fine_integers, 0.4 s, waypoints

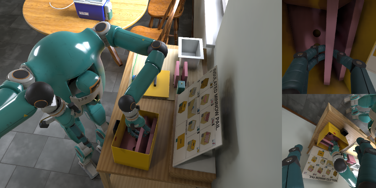R 404 -206 1223, 11 29 -95, -94 35 0, 126, tips 0 -75 146, 12 74 147, -12 74 147. L 477 31 952, 23 13 -97, 83 49 26, 12, tips 0 15 144, 12 -14 146, -12 -14 146. Base. Camera 856 -391 1942, -43 47 -77, 74 67 0
40382,-20649,122305,-16409,23537,2608,12610,0,-7490,14558,1151,7364,14674,-1152,7364,14673,47687,3084,95245,14904,25890,3365,1192,0,1496,14450,1151,-1388,14650,-1152,-1424,14589,0,0,0

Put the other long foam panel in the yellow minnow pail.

40331,-20637,122306,-16408,23537,2607,12610,0,-7487,14560,1151,7360,14675,-1152,7360,14675,46472,2471,95493,15276,26558,1774,81,0,-310,13645,1151,200,14014,-1152,-30,13996,-50,13,0
